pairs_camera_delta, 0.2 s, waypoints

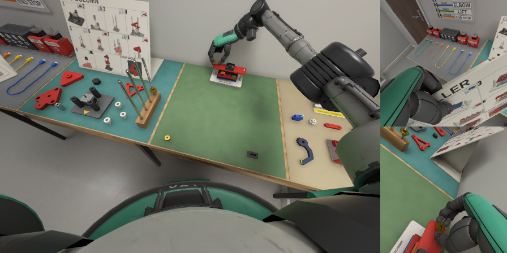R 128 -311 607, -6 48 88, -97 -25 7, 15, tips 15 32 124, 24 61 126, 7 61 125, -10 40 62, -21 40 56. L -653 -157 69, 25 38 89, 68 59 -45, 0, tips 15 -35 125, 22 -47 125, 4 -47 124, -12 -46 121, -27 -48 109. Base. Head -6 56. Camera 1313, 1 -49 -87

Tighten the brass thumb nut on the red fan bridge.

R: position x=+1 y=+0 z=+1 rotation rx=-0.1 ry=+3.4 rz=+5.5 grip=-14 thumb thumb_x=+1 thumb_y=+8 thumb_z=-2 index index_x=-1 index_y=-6 index_z=-2 middle middle_x=+0 middle_y=-5 middle_z=-2 ring ring_x=+0 ring_y=+0 ring_z=-3 little little_x=+0 little_y=+0 little_z=-1 | L: position x=+1 y=+0 z=-1 rotation rx=+0.1 ry=+0.0 rz=+0.0 grip=+1 thumb thumb_x=+0 thumb_y=-24 thumb_z=-9 index index_x=-4 index_y=+15 index_z=-7 middle middle_x=+0 middle_y=+5 middle_z=-3 ring ring_x=+1 ring_y=+4 ring_z=-2 little little_x=+0 little_y=+0 little_z=+0 | base forward=+0 left=+0 turn_left=+0.0
